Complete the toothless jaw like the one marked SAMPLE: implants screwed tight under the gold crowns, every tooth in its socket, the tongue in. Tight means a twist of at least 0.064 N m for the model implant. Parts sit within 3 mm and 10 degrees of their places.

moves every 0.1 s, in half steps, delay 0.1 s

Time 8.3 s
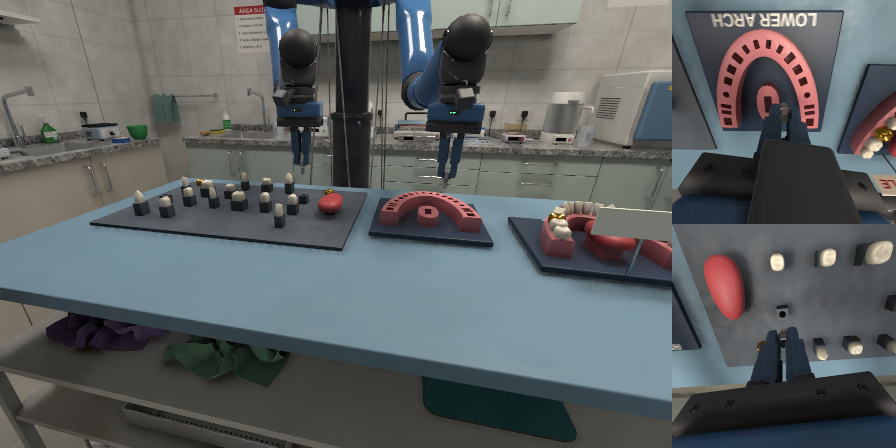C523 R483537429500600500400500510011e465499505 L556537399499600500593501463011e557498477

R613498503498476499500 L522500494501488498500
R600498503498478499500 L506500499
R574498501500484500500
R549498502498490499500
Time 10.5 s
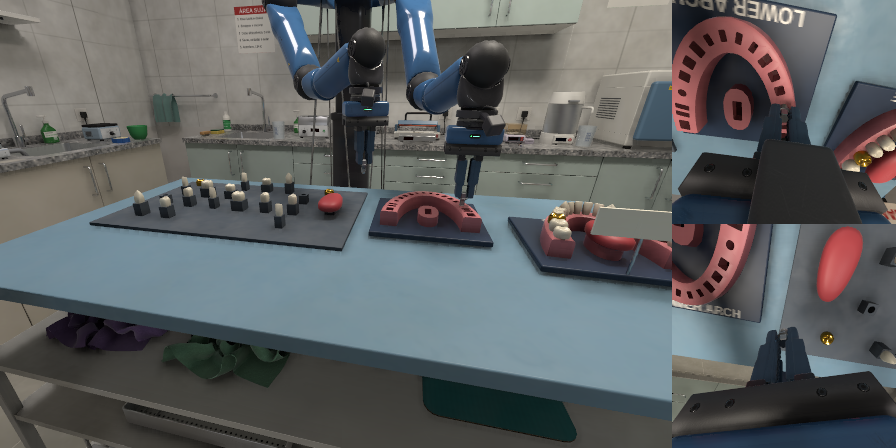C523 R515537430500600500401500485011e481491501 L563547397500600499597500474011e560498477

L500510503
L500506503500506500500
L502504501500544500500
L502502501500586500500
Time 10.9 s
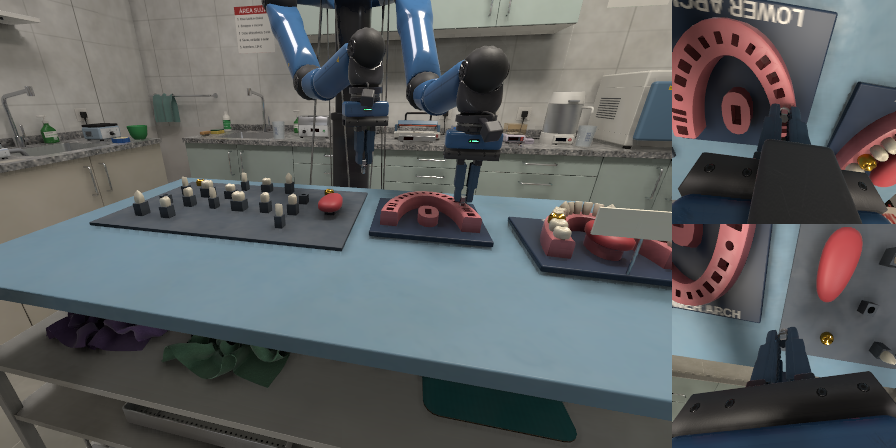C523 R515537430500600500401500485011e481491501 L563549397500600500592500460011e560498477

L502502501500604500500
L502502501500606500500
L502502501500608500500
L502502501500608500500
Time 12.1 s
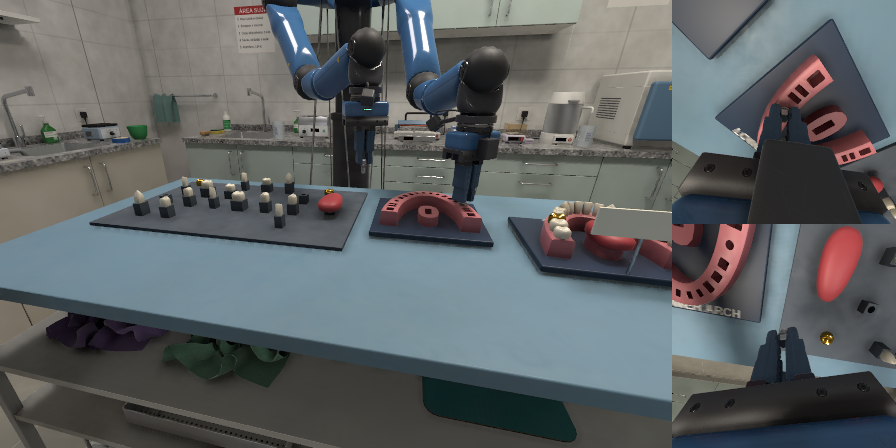C523 R515537430500600500401500485011e481491501 L563549397500600500404500473011e560498477

L502502501500606500500
L502502501500606500500
L502502501500608500500
L502502501500608500500
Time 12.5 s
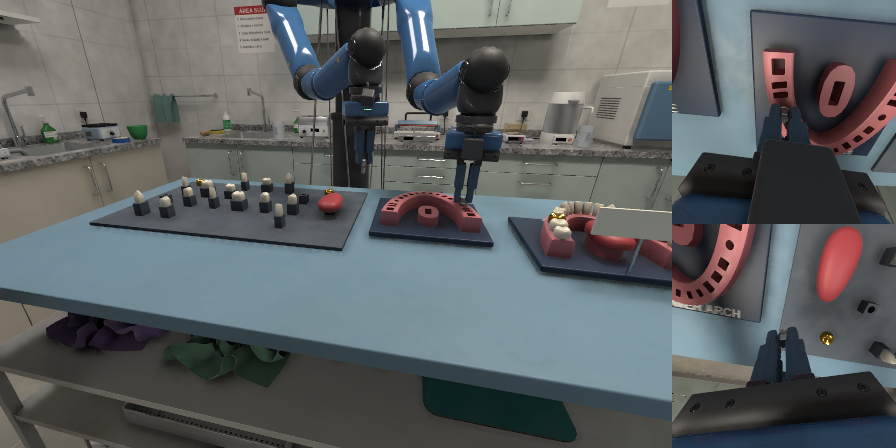C523 R515537430500600500401500485011e481491501 L563549397500600500415500552011e560498477

L502502501500606500500
L502502501500606500500
L502502501500606500500
L502502501500608500500
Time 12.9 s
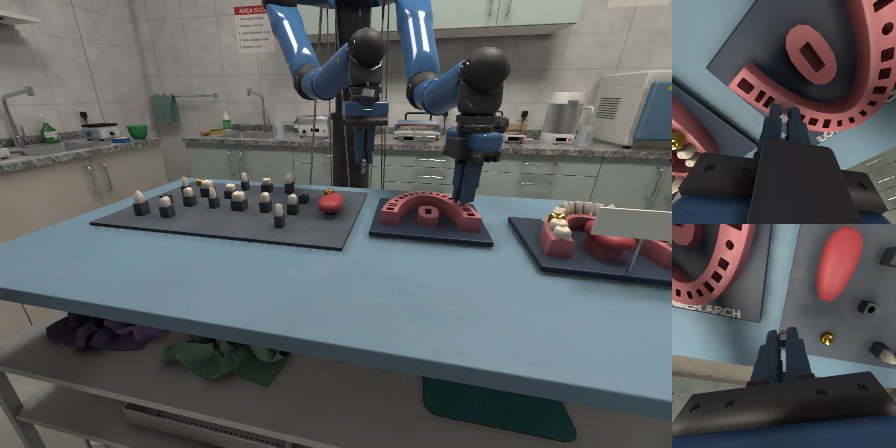C523 R515537430500600500401500485011e481491501 L563549397500600500480500598011e560498477

L502502501500608500500
L502502501500606500500
L502502501500606500500
L502502501500606500500
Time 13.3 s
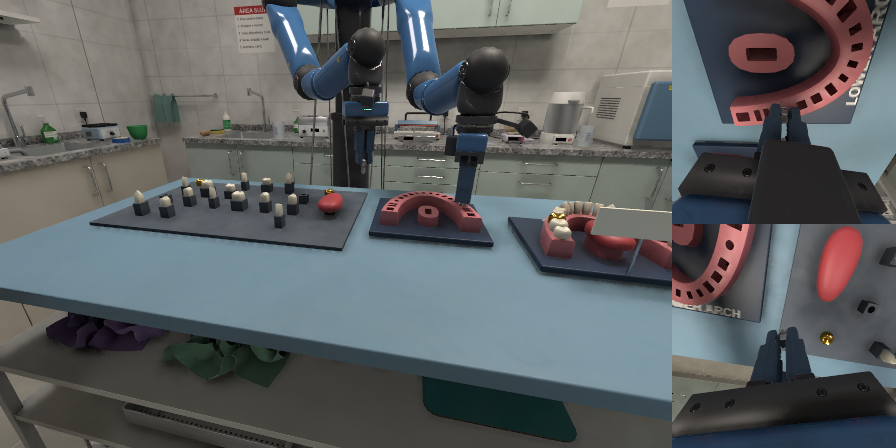C523 R515537430500600500401500485011e481491501 L563550397500600500558500581011e560498477

L502502501500606500500
L502502501500600500515
L502500501500562500510
hold
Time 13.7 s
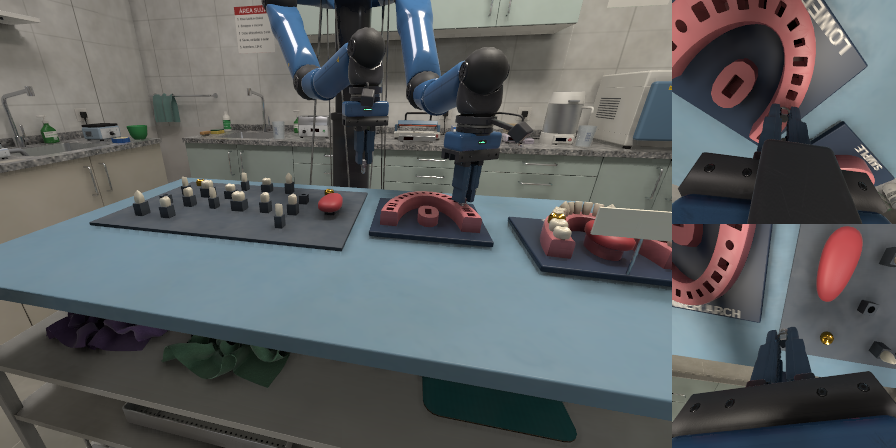C523 R515537430500600500401500485011e481491501 L563550397500600500596500527011e560498477

hold
hold
hold
hold
hold
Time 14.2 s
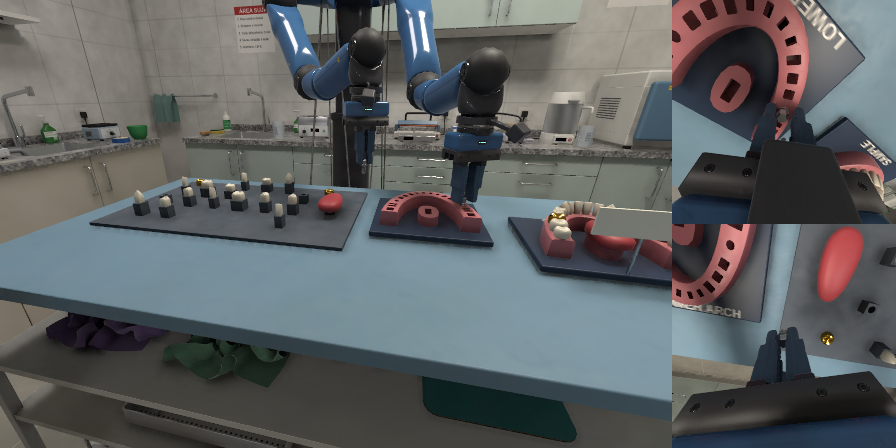C523 R515537430500600500401500485011e481491501 L563550398500600500596500526021e560498477

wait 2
L500500500500498500500
L500500500500482500500
L499500502500460500500
L499500502500432500500
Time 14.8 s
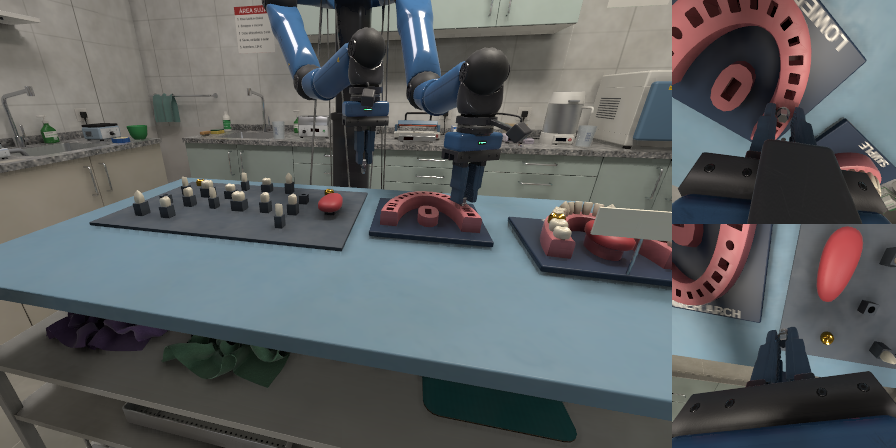C523 R515537430500600500401500485011e481491501 L563550397500600500593500536021e560498477

L500500500500410500500
L500498500500400500500
L502498501500400500500
L502500501500400500500
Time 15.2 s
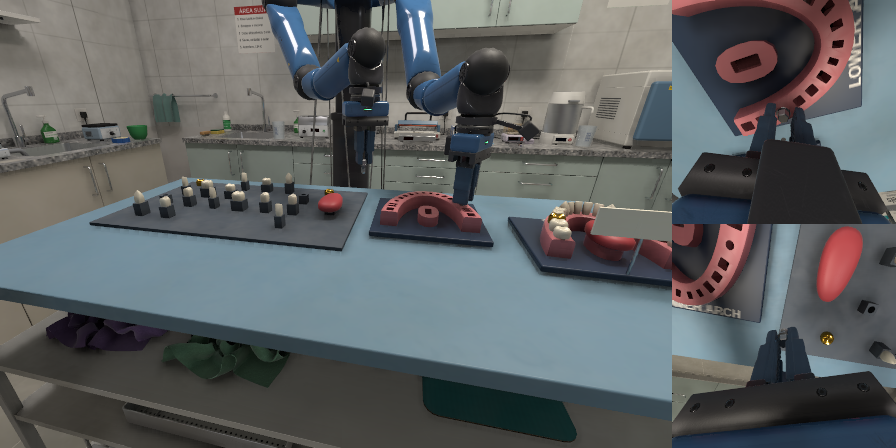C523 R515537430500600500401500485011e481491501 L563550397500600500557500582021e560498477

L500500500500400500500
L499500502500400500500
L499498502500398500500
L500498500501398498500
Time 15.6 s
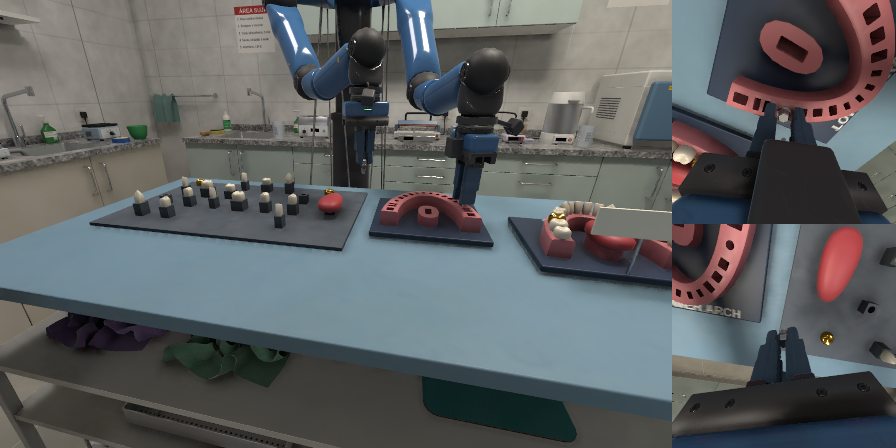C523 R515537430500600500401500485011e481491501 L563550398500600500474500597021e560498477

L500500500501400498500
L500500500500400500500
L500500500500400500500
L500498500500400500500
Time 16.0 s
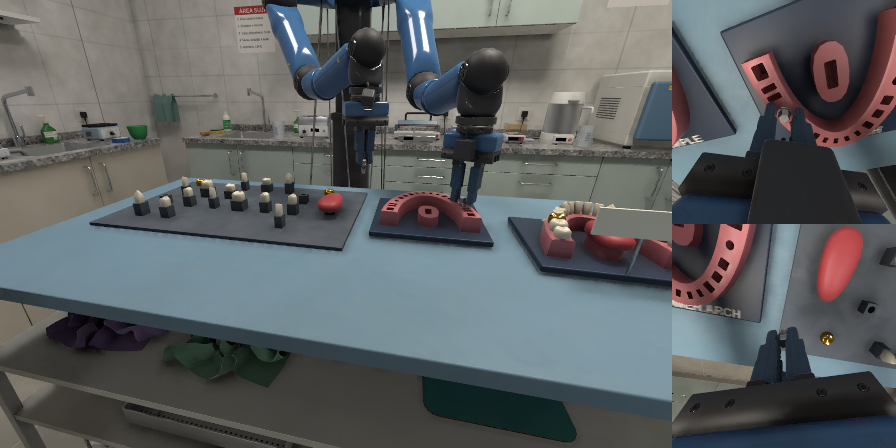C523 R515537430500600500401500485011e481491501 L563550397500600500414500550021e560498477

L499498502500400500500
L499500502500398500500
L500500500500400500500
L500498500500400500500
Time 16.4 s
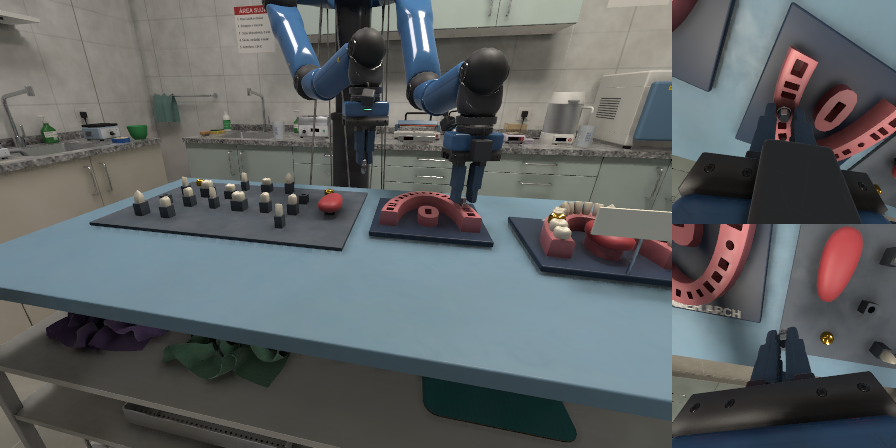C523 R515537430500600500401500485011e481491501 L563550398500600500403500475021e560498477

L502498501500400500500
L502500501500400500500
L500500500500398500500
L499500502498398499500
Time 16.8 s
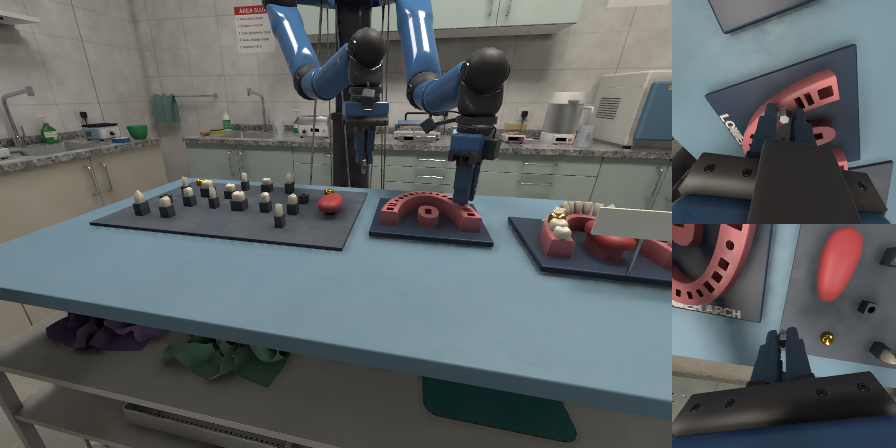C523 R515537430500600500401500485011e481491501 L563550398500600501448500414021e560498477

L499498502498400499500
L500498500500400500500
L500500500500400500500
L500500500500400500500
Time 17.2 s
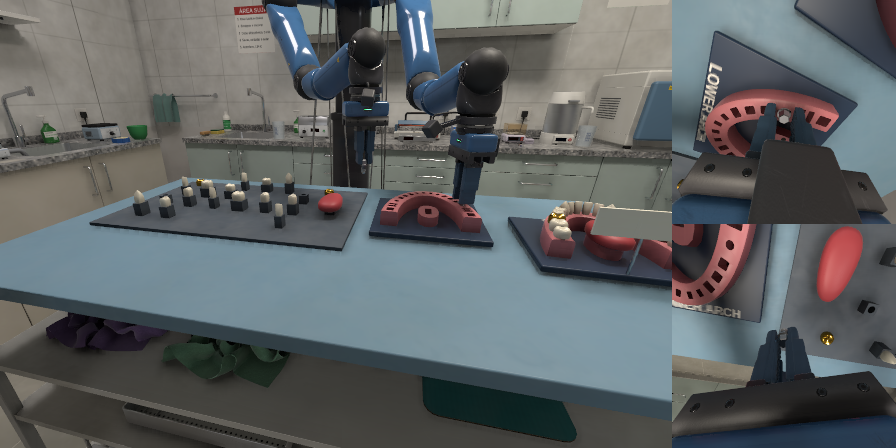C523 R515537430500600500401500485011e481491501 L563550398500600500514500401021e560498477

L500500500500406500500
L500498500500442500500
hold
hold
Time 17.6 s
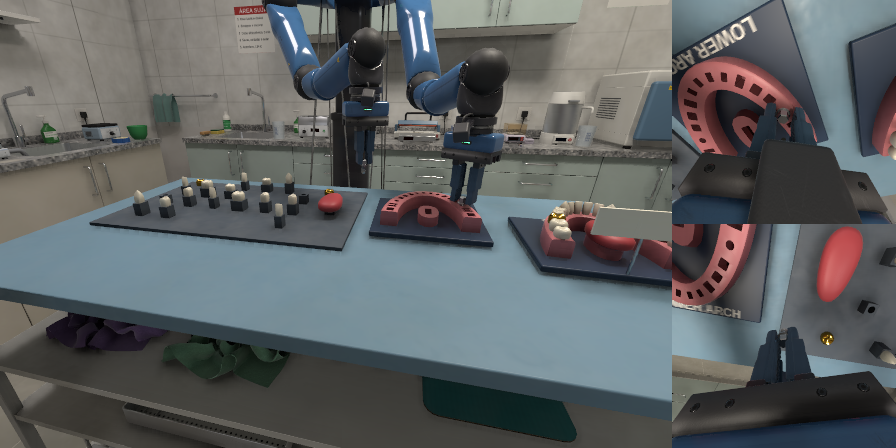C523 R515537430500600500401500485011e481491501 L563550397500600500570500429021e560498477

L499500502500500500479
hold
hold
hold
hold
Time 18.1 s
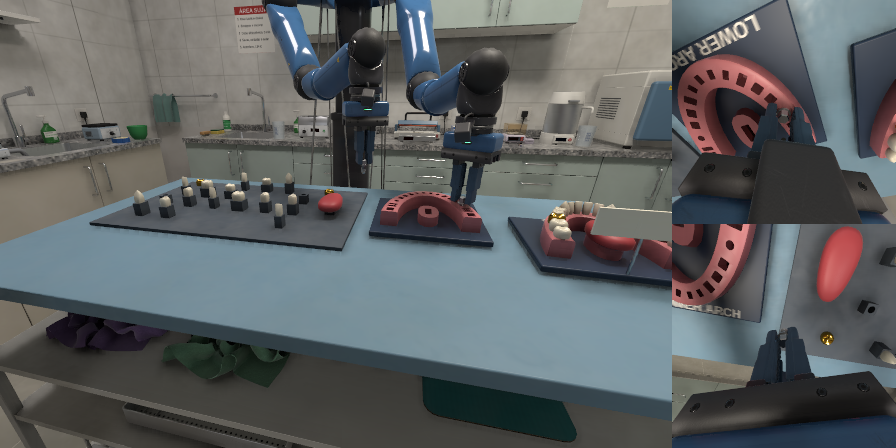C523 R515537430500600500401500485011e481491501 L563550398500600500571500429012e560498477

hold
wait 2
L502498501500544500500
L502500501500590500500
L500500500500604500500
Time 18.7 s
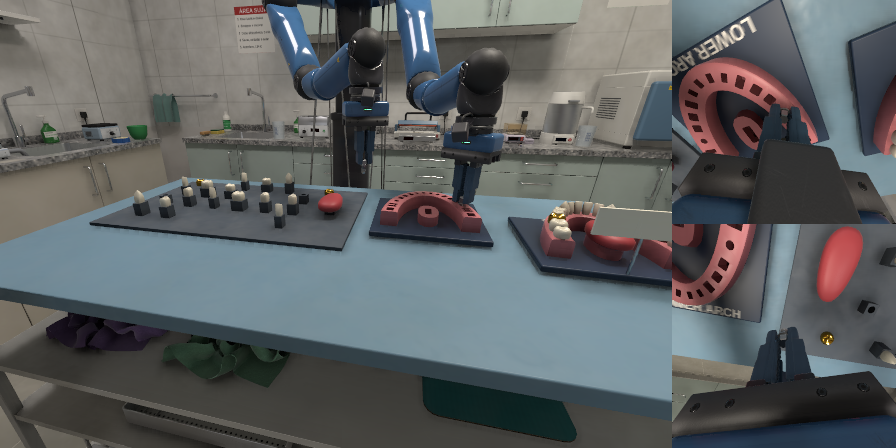C523 R515537430500600500401500485011e481491501 L563550398500600500552500415011e560498477

L500500500500604500500
L500500500500604500500
L500500503500604500500
L500498503500604500500
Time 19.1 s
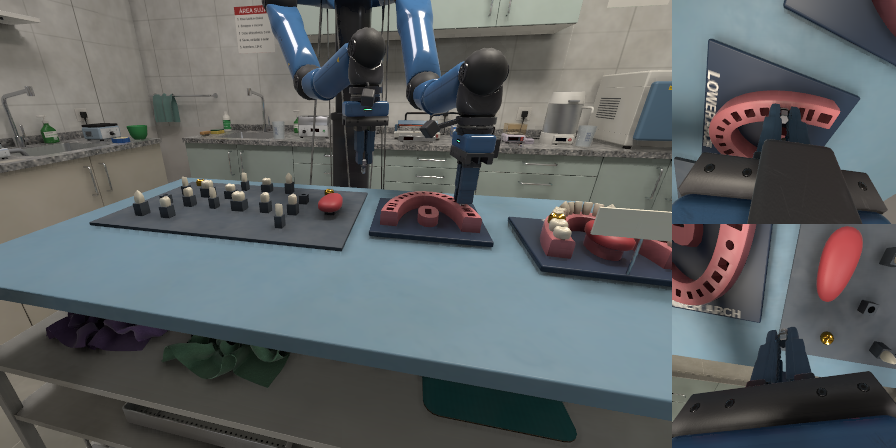C523 R515537430500600500401500485011e481491501 L563550397500600500474500403011e560498477

L500498503500604500500
L500498503500604500500
L500498503502604501500
L500498503502604501500
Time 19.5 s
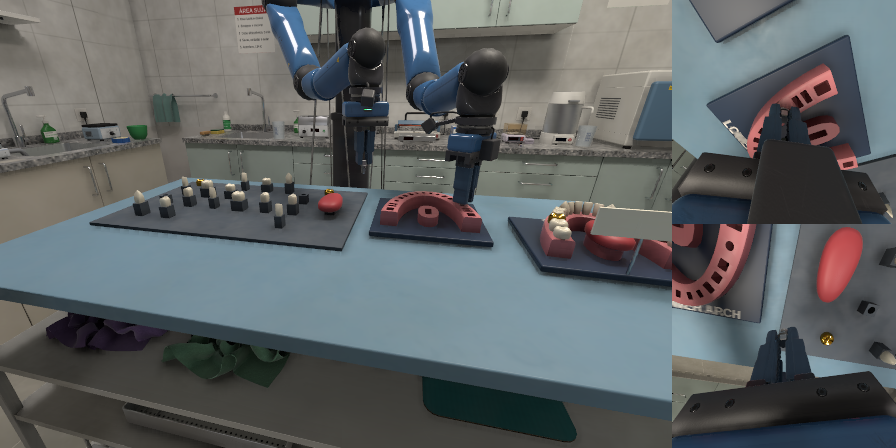C523 R515537430500600500401500485011e481491501 L563550397500600500413500451011e560498477

L500498503500604500500
L500498503500604500500
L500498503500604500500
L500498503500604500500
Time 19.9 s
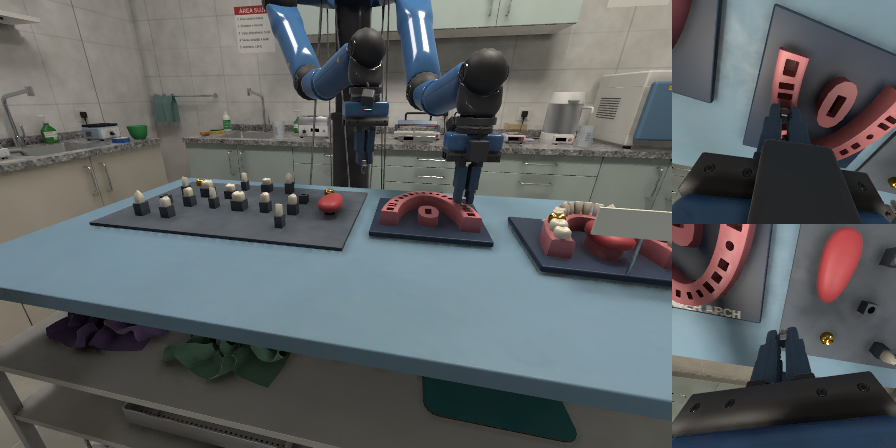C523 R515537430500600500401500485011e481491501 L563550397500600500404500529011e560498477

L503498502500604500500
L503498502500604500500
L503498502500604500500
L503498502500604500500
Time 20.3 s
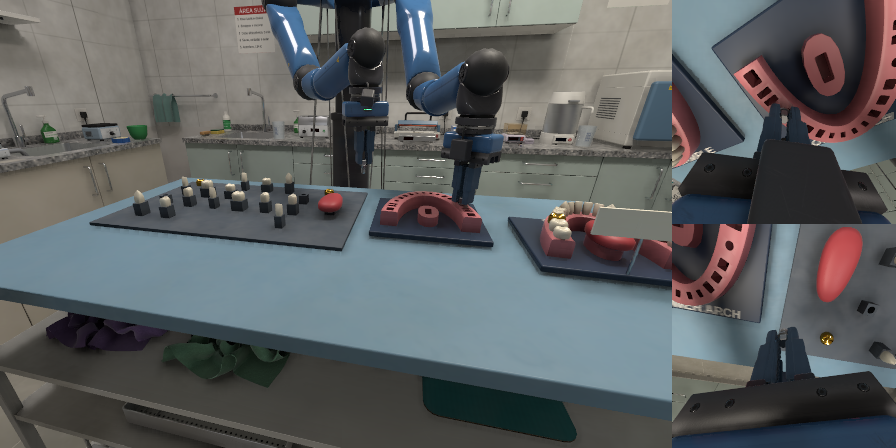C523 R515537430500600500401500485011e481491501 L563550397500600500446500584011e560498477

L503498502500604500500
L502498501500604500500
L502498501500604500500
L502498501500604500500
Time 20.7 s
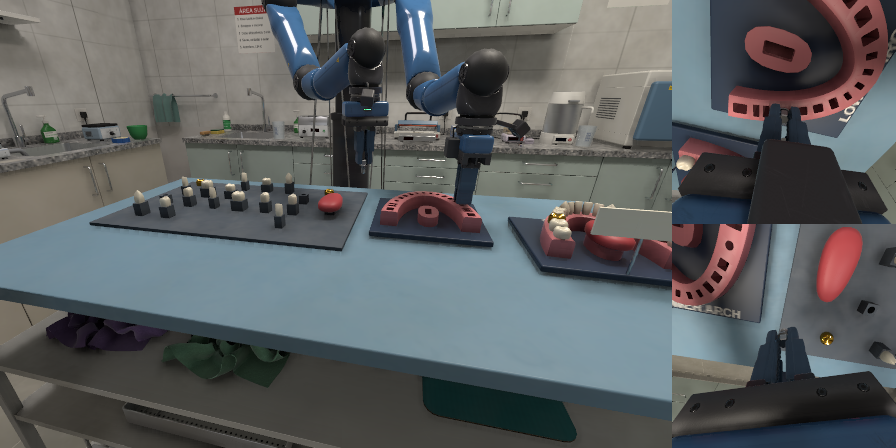C523 R515537430500600500401500485011e481491501 L563550397500600500523500597011e560498477

L502498501500604500500
L502498501498604499500
L502498501498596499514
L502498501500560500510
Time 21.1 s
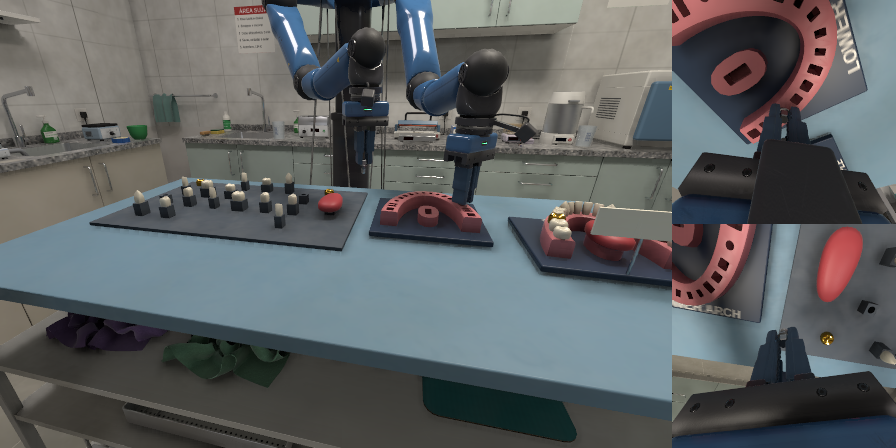C523 R515537430500600500401500485011e481491501 L563550398500600500591500542011e560498477

L502498501500520500500
hold
hold
hold
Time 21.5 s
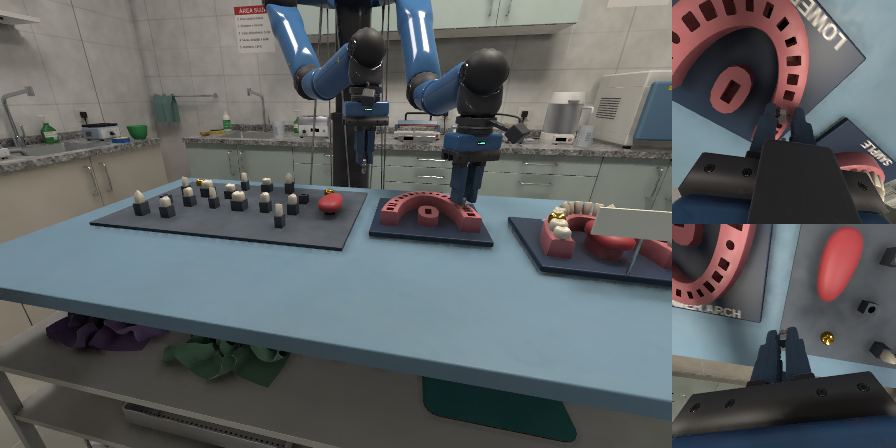C523 R516537430500600500401500485011e481491501 L563550398500600500597500526021e560498477

hold
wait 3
L500498500500498500500
L500500500500482500500
L500500500500460500500
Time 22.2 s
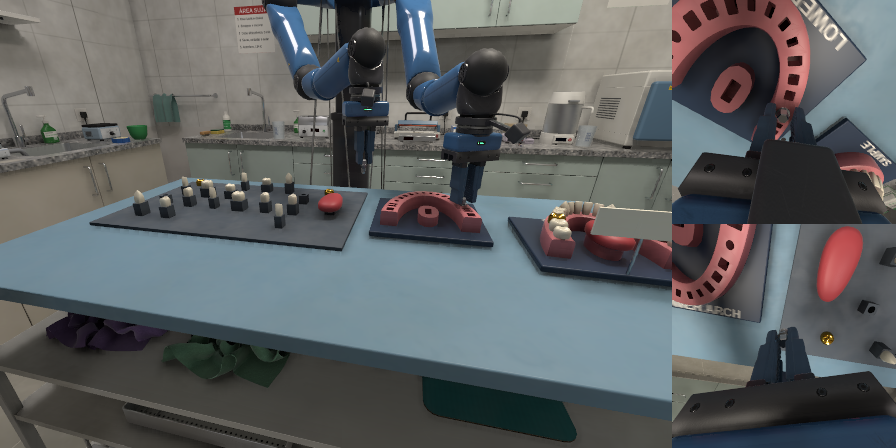C523 R515537430500600500401500485011e481491501 L563550398500600500596500529021e560498477

L500500500500432500500
L500498500500410500500
L500498500500400500500
L502500501500398500500
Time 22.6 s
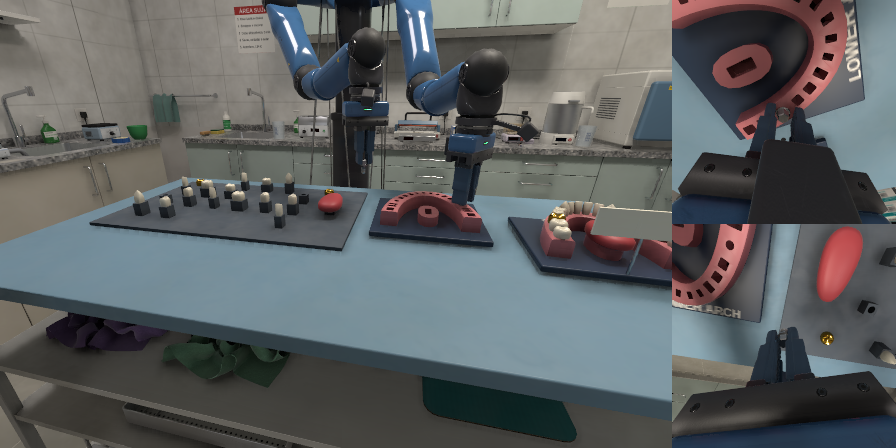C523 R515537430500600500401500485011e481491501 L563550397500600500557500582021e560498477

L502500501500400500500
L499498502500400500500
L499498502500400500500
L500500500500400500500
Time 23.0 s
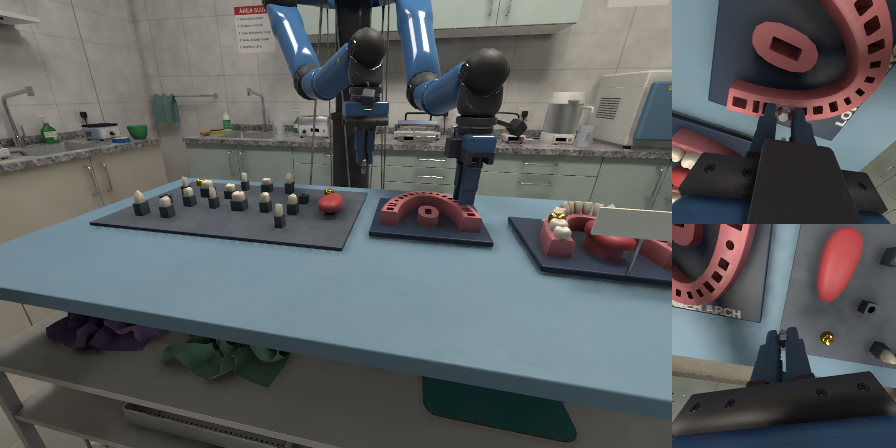C523 R515537430500600500401500485011e481491501 L563550398500600500484500599021e560498477

L500500500500400500500
L500500500500400500500
L500500500500398500500
L500498500500398500500
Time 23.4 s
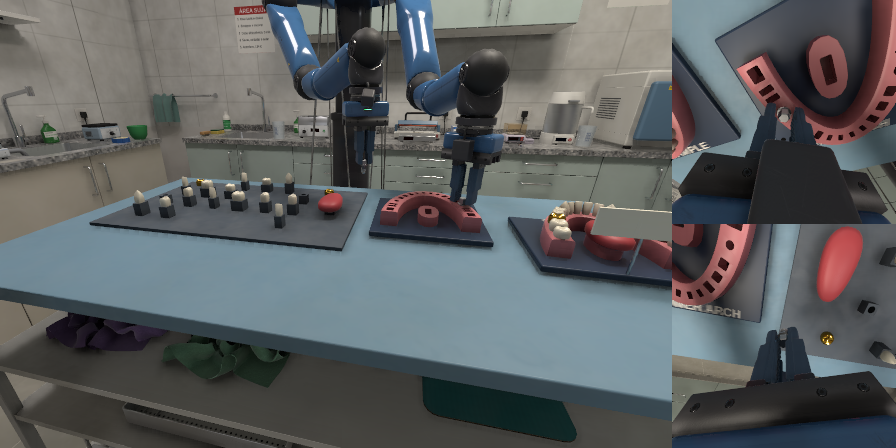C523 R515537430500600500401500485011e481491501 L563550398500600500425500566021e560498477

L499498502500400500500
L499498502500400500500
L500500500500400500500
L500500500500400500500
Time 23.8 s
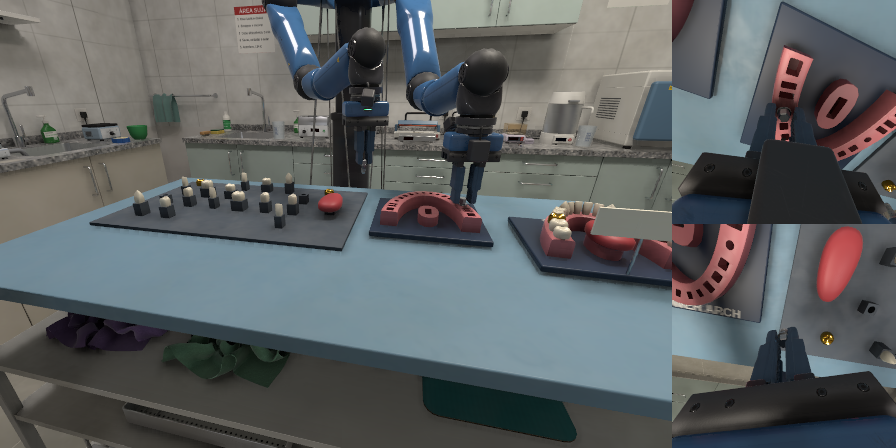C523 R515537430500600500401500485011e481491501 L563550398500600500400500495021e560498477

L500500500500398500500
L500498500500400500500
L500498500500400500500
L500500503500398500500
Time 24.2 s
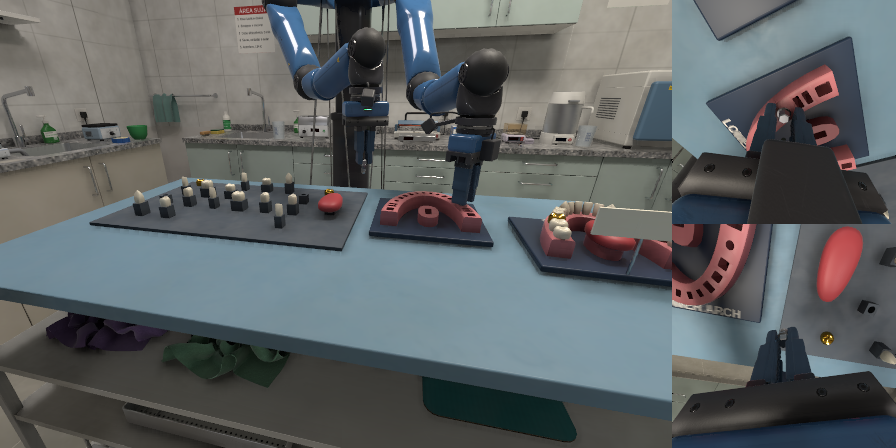C523 R515537430500600500401500485011e481491501 L563550397500600500433500426021e560498477

L500500503500400500500
L500498500500400500500
L500498500500398500500
L500500500500398500500
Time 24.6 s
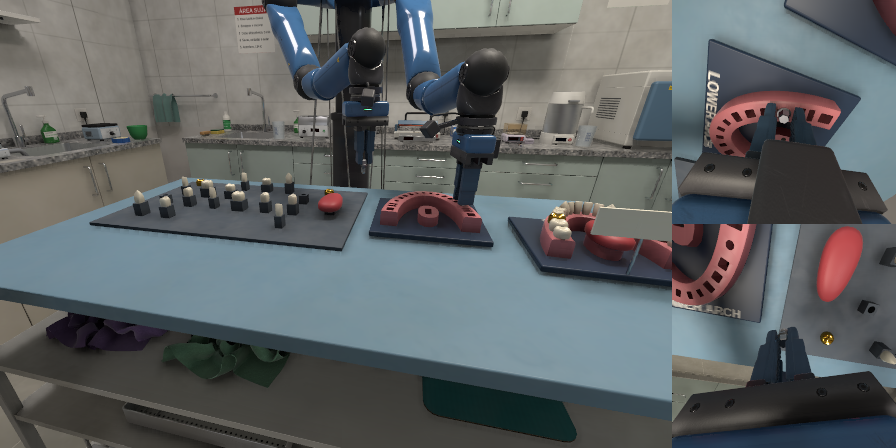C523 R515537430500600500401500485011e481491501 L563550398500600500514500401021e560498477

L500500500500400500500
L500498500498408499500
L500498500498442499500
L499500502
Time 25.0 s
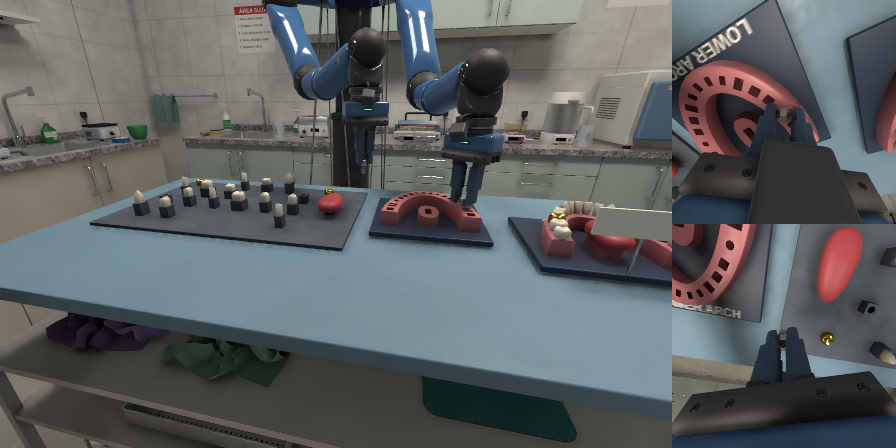C523 R515537430500600500401500485011e481491501 L563550397500600500570500429021e560498477

hold
L500500500500500500479
hold
hold
hold
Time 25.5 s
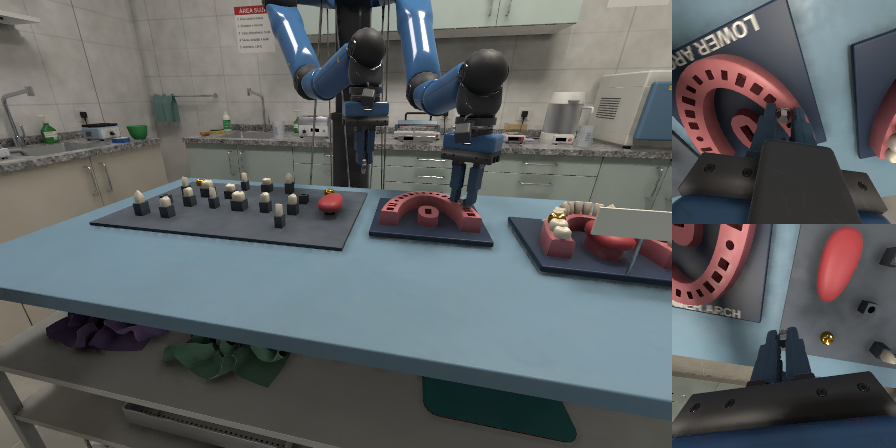C523 R515537430500600500401500485011e481491501 L563550397500600500571500430021e560498477

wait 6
L502498501
hold
hold
L502498501500546500500
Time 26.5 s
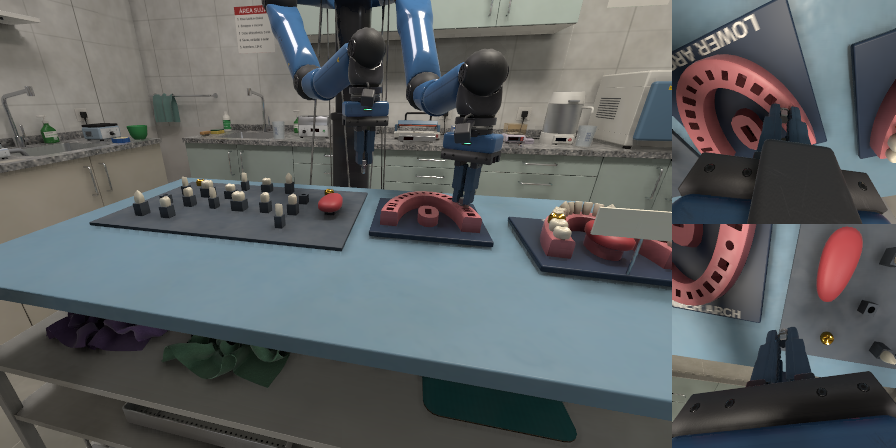C523 R515537430500600500401500485011e481491501 L563550398500600500571500429011e560498477

L502498501500590500500
L502498501500602500500
L502498501500604500500
L502498501500604500500
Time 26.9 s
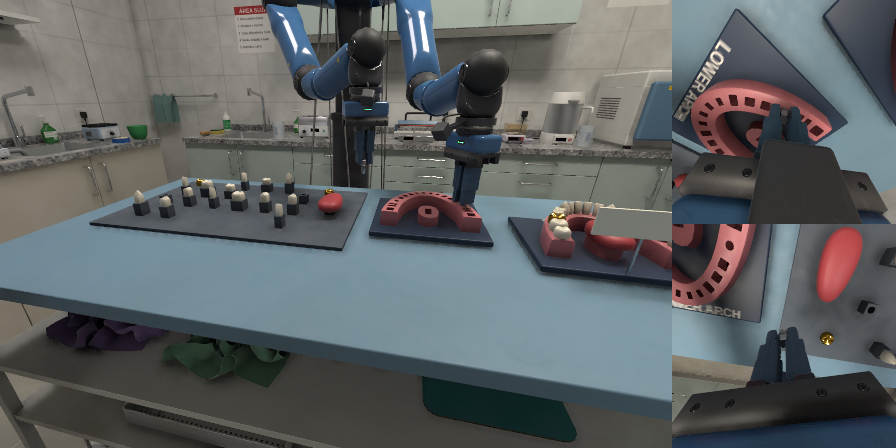C523 R515537430500600500401500485011e481491501 L563550397500600500524500403011e560498477

L502498501500602500500
L502498501500604500500
L502498501500604500500
L502498501500604500500
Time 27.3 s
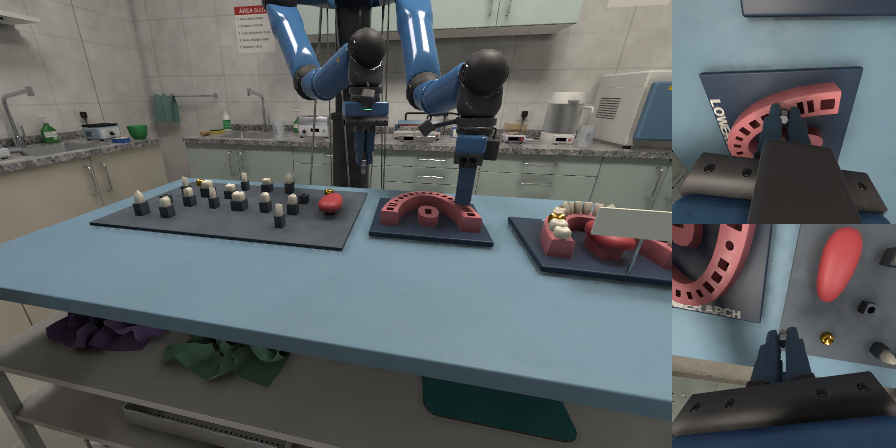C523 R515537430500600500401500485011e481491501 L563550397500600500447500415011e560498477

L502498501500604500500
L502498501500604500500
L503498502500604500500
L503498502500604500500
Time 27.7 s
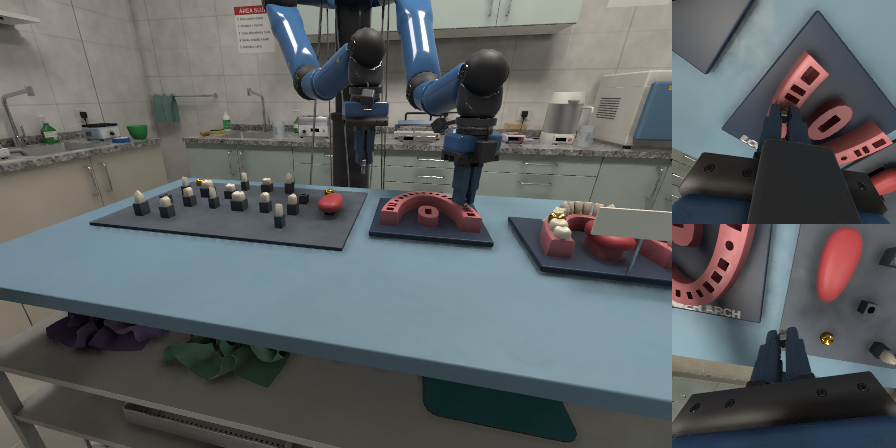C523 R515537430500600500401500485011e481491501 L563550397500600500401500489011e560498477

L503498502500606500500
L503498502500604500500
L503498502500604500500
L503498502500604500500
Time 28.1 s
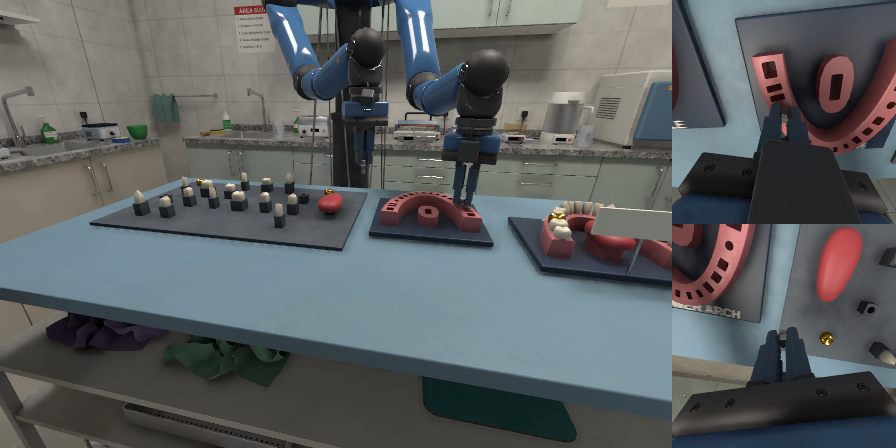C523 R515537430501600500401501485011e481491501 L563550397500600500424500564011e560498477

L503498502500604500500
L503498502500604500500
L504498501498604499500
L504498501498604499500
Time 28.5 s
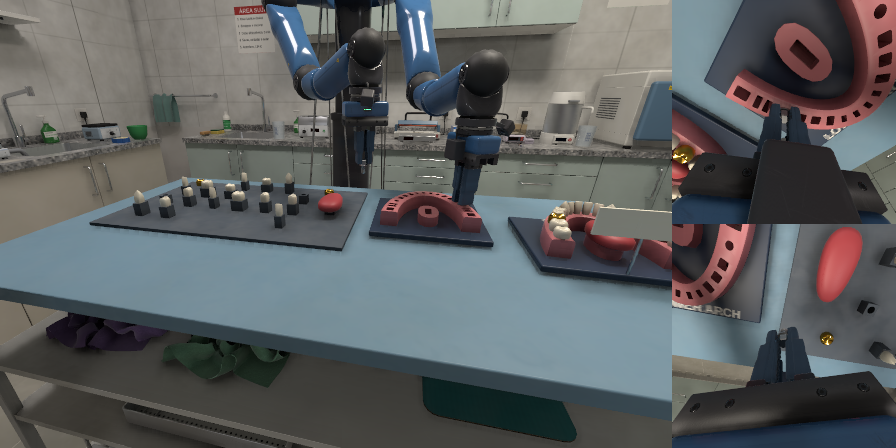C523 R515537430501600500401500485011e481491501 L563551397499600500494500600011e560498477

L504498501500604500500
L504498501500604500500
L504498501498604499500
L504498501498604499500
